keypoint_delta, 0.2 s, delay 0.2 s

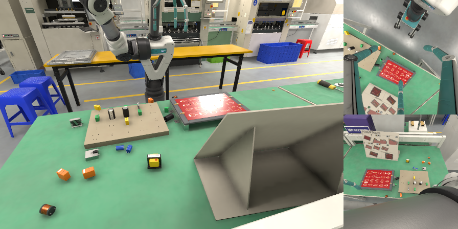R 1 82 916, 0 100 1, 95 0 30, 150, tips 0 -81 200, 71 40 200, -71 40 200. Base. Camera 398, 0 53 85, 100 0 0

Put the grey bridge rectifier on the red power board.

R431502388531499511468500489t500518500i484491500m515491500 B500500500
